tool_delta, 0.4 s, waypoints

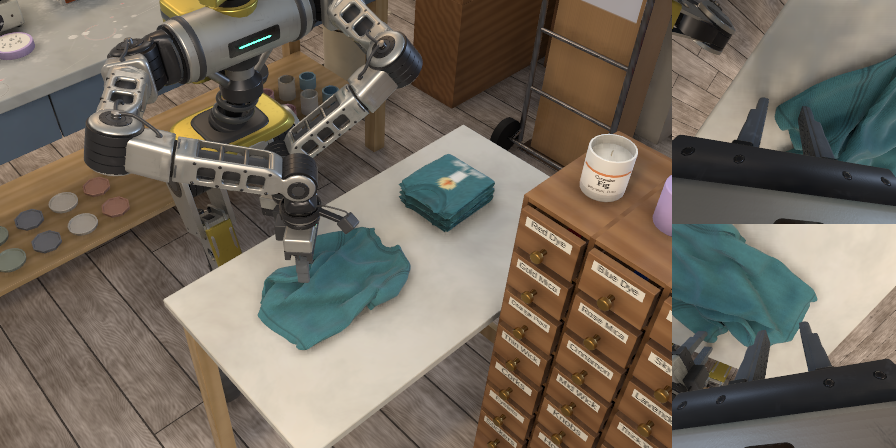R -79 976 901, 0 100 0, -10 0 -99, 36. L -111 1118 1115, 9 100 -3, 92 -10 -37, 37. Base. Camera 1139, -2 70 72, 100 2 0

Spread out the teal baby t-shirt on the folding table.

R500500501500500500500 L498499508 B500500500
